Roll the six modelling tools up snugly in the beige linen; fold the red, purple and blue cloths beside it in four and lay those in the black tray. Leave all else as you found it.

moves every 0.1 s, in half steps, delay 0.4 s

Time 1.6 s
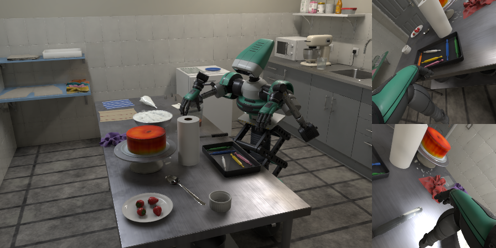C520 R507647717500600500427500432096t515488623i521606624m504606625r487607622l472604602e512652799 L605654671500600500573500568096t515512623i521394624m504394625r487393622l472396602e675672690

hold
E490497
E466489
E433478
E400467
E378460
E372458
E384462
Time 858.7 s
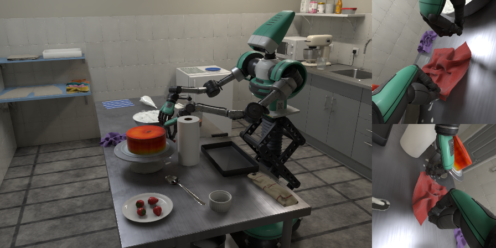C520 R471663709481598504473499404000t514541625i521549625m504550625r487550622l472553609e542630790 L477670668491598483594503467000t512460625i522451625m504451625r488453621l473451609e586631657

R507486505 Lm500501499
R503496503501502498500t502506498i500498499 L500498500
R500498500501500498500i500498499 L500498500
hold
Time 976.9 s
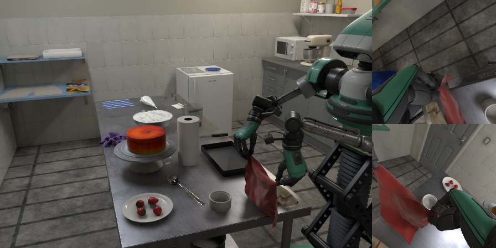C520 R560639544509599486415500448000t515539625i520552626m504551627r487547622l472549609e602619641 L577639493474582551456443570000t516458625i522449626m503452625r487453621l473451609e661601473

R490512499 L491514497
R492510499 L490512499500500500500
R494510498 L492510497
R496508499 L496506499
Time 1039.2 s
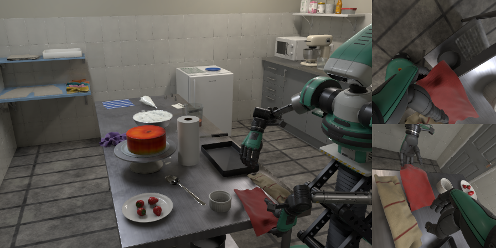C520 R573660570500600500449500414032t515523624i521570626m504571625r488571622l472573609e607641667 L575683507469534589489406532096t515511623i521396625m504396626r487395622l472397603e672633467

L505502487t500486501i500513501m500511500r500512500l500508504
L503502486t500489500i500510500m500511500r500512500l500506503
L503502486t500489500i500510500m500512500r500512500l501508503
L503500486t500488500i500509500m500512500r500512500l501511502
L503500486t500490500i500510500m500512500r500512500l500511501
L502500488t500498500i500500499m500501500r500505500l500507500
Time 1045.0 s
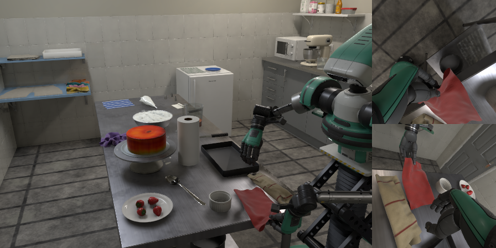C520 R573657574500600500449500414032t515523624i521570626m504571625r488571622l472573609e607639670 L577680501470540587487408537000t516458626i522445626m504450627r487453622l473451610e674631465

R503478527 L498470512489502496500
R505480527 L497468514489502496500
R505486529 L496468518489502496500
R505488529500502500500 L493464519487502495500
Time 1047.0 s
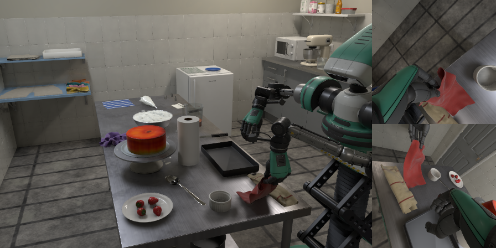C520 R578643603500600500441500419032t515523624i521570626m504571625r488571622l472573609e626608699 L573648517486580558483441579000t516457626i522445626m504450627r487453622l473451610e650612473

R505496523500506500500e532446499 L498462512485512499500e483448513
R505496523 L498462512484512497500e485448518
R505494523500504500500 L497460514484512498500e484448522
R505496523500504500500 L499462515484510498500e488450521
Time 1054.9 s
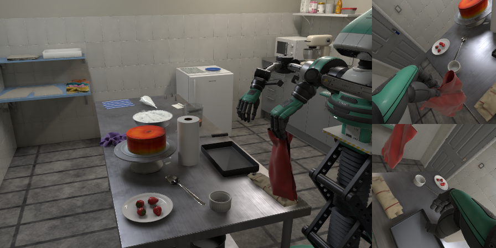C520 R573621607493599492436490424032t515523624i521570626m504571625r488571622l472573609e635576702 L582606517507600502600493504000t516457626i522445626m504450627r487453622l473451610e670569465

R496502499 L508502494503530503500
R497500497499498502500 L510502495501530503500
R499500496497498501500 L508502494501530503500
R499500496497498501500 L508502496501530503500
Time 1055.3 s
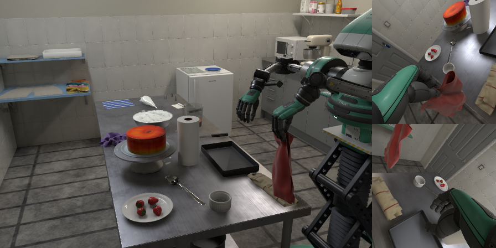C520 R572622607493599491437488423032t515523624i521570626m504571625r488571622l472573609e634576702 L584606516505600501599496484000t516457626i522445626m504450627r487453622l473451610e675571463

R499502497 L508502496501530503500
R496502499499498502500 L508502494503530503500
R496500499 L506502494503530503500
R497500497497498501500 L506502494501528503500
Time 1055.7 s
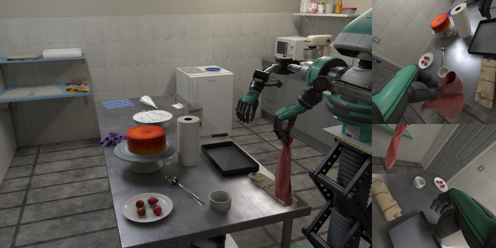C520 R571622606492599490438487423032t515523624i521570626m504571625r488571622l472573609e634577702 L585607515503600501593498463000t516457626i522445626m504450627r487453622l473451610e678573462

R497500497497498501500 L508502494501530503500
L508502494501530503500
R499500497499498502500 L508504494501530503500
R497500497 L508502494501530503500
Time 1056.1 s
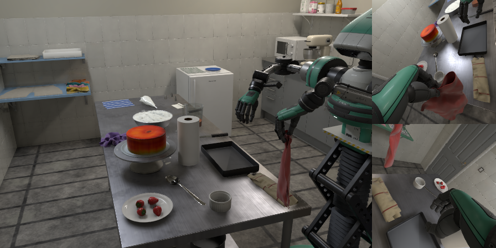C520 R571622605491599489439486422032t515523624i521570626m504571625r488571622l472573609e634578702 L587607514501600502583500444000t516457626i522445626m504450627r487453622l473451610e679575461

R497502497497498501500 L508502494501530503500e500502500
R497502497 L506502494501528503500
R499502497497498501500 L506502494501528503500
R499502497 L508504494502526501500
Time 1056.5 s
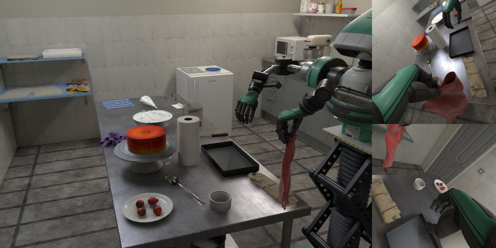C520 R570623605490599488440485421032t515523624i521570626m504571625r488571622l472573609e633578702 L589608512499600503568502427000t516457626i522445626m504450627r487453622l473451610e679577461

R499500497500498500500 L508502496502522501500
R498500499500498500500 L505500498501518503500
L503500497499516502500
R500500500 L503500497500512500500
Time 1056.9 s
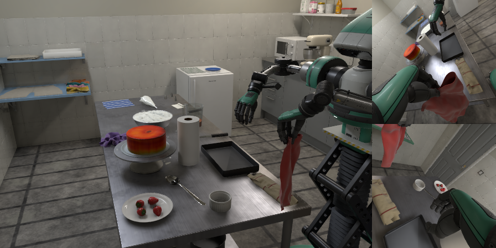C520 R570623604490599486441483421032t515523624i521570626m504571625r488571622l472573609e633578702 L590608511498600504552504415000t516457626i522445626m504450627r487453622l473451610e678578461

L503500499500510500500
L502500501500506500500
R500500500
hold
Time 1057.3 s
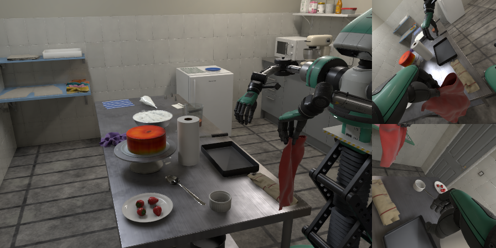C520 R569623604490599486442483420032t515523624i521570626m504571625r488571622l472573609e633579702 L591609511498600505542505409000t516457626i522445626m504450627r487453622l473451610e677579462

hold
hold
hold
hold
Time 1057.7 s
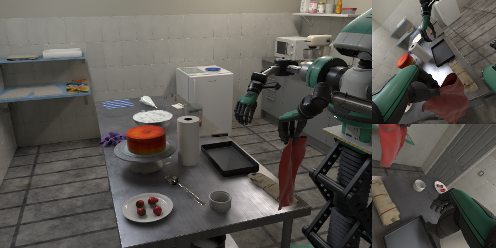C520 R569623604490599486442483420032t515523624i521570626m504571625r488571622l472573609e633579702 L591609511498600505539505408000t516457626i522445626m504450627r487453622l473451610e677579462

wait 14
B500498500
B500494500
B500488500
B500481500
B500475500
R498502506 B500469500
B500463499
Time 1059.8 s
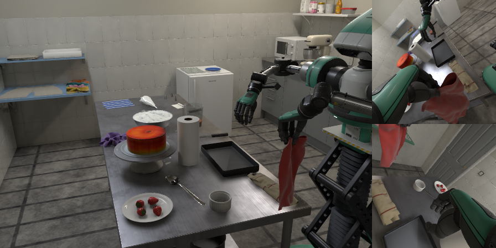C520 R569623605490599487442483420032t515523624i521570626m504571625r488571622l472573609e632579704 L591609512498600505540506408000t516457626i522445626m504450627r487453622l473451610e676579464

B500458499
B500454499
B500450500
B500446500
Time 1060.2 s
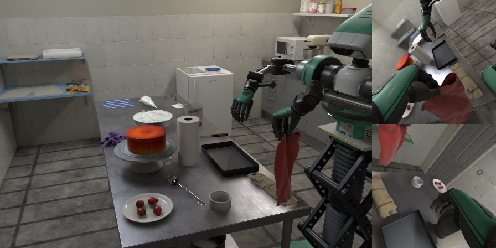C520 R565623616490599486442483420032t515523624i521570626m504571625r488571622l472573609e628579716 L587609523498600505540505408000t516457626i522445626m504450627r487453622l473451610e671579476

B500443500
B499441499
B499439499
B500439499
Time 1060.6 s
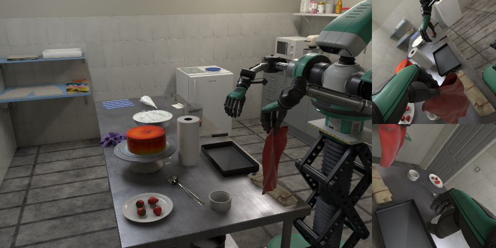C520 R559623635490599486442483420032t515523624i521570626m504571625r488571622l472573609e621579735 L580609541498600505539505408000t516457626i522445626m504450627r487453622l473451610e664579495

B500439499
B500440499
B500441500
B500444500
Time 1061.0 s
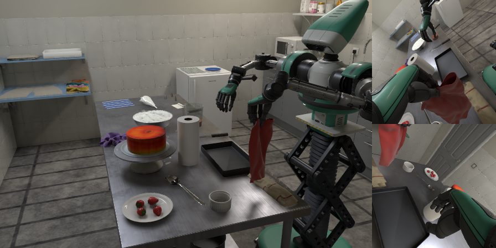C520 R550623659490599486442483421032t515523624i521570626m504571625r488571622l472573609e613579759 L572609565498600505539505408000t516457626i522445626m504450627r487453622l473451610e656579519

B500446499
B500450499
B500454500
B500458500
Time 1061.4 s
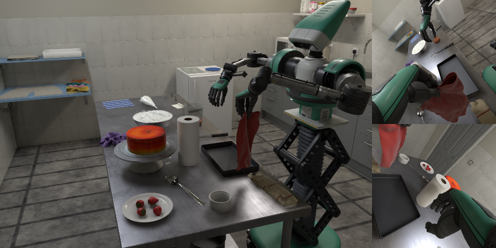C520 R541624685490599486442483421032t515523624i521570626m504571625r488571622l472573609e605579782 L562609592498600505539505408000t516457626i522445626m504450627r487453622l473451610e648579543

B500463499
B500469499
B500475500
B500481500
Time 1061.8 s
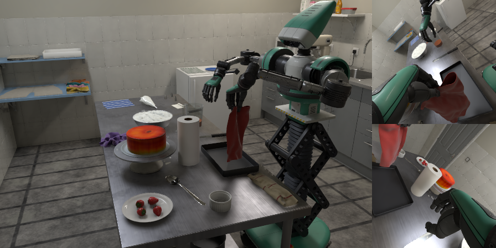C520 R535624704490599486441483421032t515523624i521570626m504571625r488571622l472573609e599579801 L556609611498600505539505408000t516457626i522445626m504450627r487453622l473451610e641579561

B500488500
hold
hold
hold
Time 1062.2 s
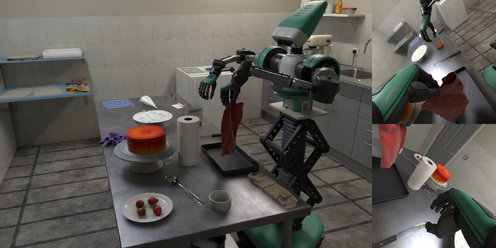C520 R531624714490598486441483421032t515523624i521570626m504571625r488571622l472573609e596579812 L552609621498600504539505408000t516457626i522445626m504450627r487453622l473451610e637579572

hold
hold
hold
hold
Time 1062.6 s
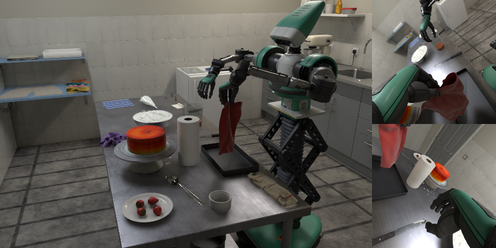C520 R531624716490599486441483421032t515523624i521570626m504571625r488571622l472573609e595579813 L552609622498600505539505408000t516457626i522445626m504450627r487453622l473451610e637579573

hold
hold
hold
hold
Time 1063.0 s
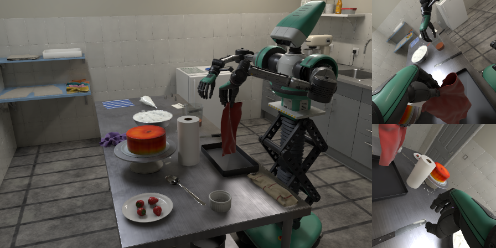C520 R531624716490599486441483421032t515523624i521570626m504571625r488571622l472573609e595579813 L552609623498600505539505408000t516457626i522445626m504450627r487453622l473451610e637579573

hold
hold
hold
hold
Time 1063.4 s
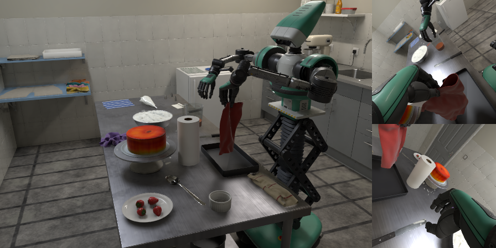C520 R531623716490599486441483421032t515523624i521570626m504571625r488571622l472573609e595579813 L552609622498600505539505408000t516457626i522445626m504450627r487453622l473451610e637579573

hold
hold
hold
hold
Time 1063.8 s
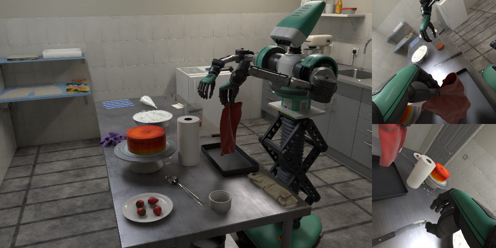C520 R531624716490599486441483421032t515523624i521570626m504571625r488571622l472573609e595579813 L552609622498600505539505408000t516457626i522445626m504450627r487453622l473451610e637579573

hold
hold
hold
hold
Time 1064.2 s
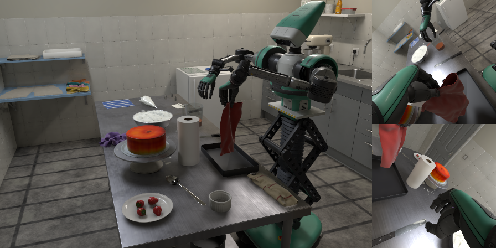C520 R531624716490599486441483421032t515523624i521570626m504571625r488571622l472573609e595579813 L552609622498600505539505408000t516457626i522445626m504450627r487453622l473451610e637579573

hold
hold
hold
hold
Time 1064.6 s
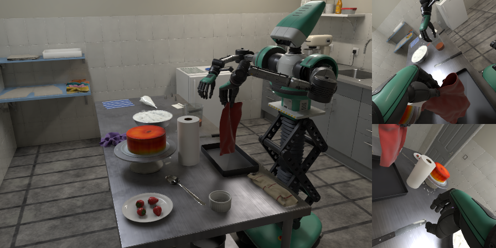C520 R531624716490599486441483421032t515523624i521570626m504571625r488571622l472573609e595579813 L552609622498600505539505408000t516457626i522445626m504450627r487453622l473451610e637579573

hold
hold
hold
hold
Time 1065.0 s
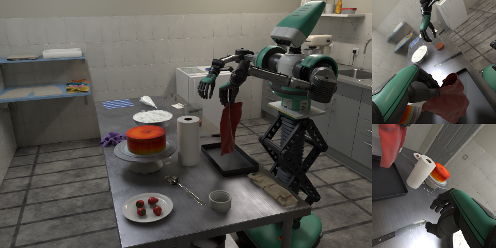C520 R531624716490599486441483421032t515523624i521570626m504571625r488571622l472573609e595579813 L552609622498600505539505408000t516457626i522445626m504450627r487453622l473451610e637579573

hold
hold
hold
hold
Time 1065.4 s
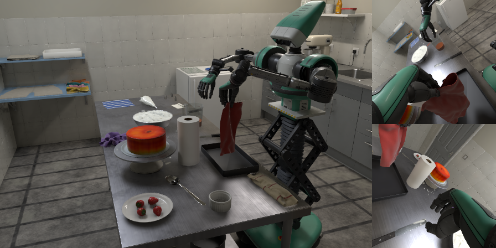C520 R531624716490599486441483421032t515523624i521570626m504571625r488571622l472573609e595579813 L552609622498600505539505408000t516457626i522445626m504450627r487453622l473451610e637579573

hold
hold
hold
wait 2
L502500501500502500500
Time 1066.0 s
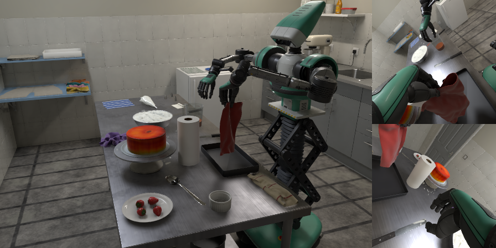C520 R531624716490599486441483421032t515523624i521570626m504571625r488571622l472573609e595579813 L552609622498600505539505408000t516457626i522445626m504450627r487453622l473451610e637579573

L503502499
L505506498500504500500
L508508494500508500500
L511510493500510500500
L511510493500510500500
L511512493500512500500
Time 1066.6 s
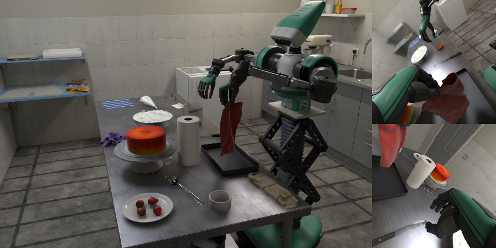C520 R531624716490599486441483421032t515523624i521570626m504571625r488571622l472573609e595579813 L552609622498600505538505408000t516457626i522445626m504450627r487453622l473451610e637579573

L511512493500512500500
L513514494500512500500
L513512494500512500500
L513512494500512500500
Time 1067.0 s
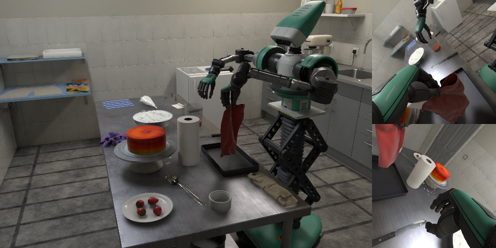C520 R531624716490599486441483421032t515523624i521570626m504571625r488571622l472573609e595579813 L554611621498600505531505405000t516457626i522445626m504450627r487453622l473451610e638581573

L513512494500510500500
L512514496498510499500
L512512496498512499500
L513512494500512500500
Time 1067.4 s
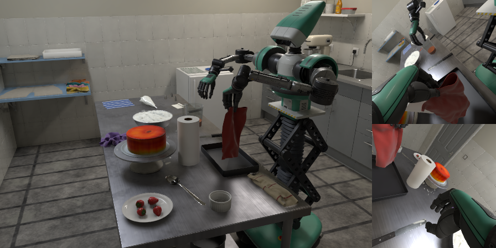C520 R531624716490599486441483421032t515523624i521570626m504571625r488571622l472573609e595579813 L557614619498600505523505403000t516457626i522445626m504450627r487453622l473451610e639582572

L511514493500510500500
L510514495500510500500
L508512496501508498500
L504512499501506498500
